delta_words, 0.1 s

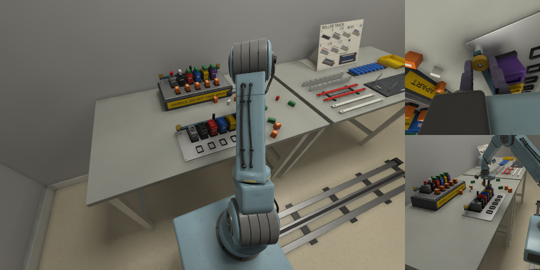R 223 550 656, 0 100 0, 17 0 -99, 26. Base. Head -20 50. Camera 616, 0 77 64, 100 0 0

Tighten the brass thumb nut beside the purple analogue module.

R right 5 cw 29 close 26 B500500500
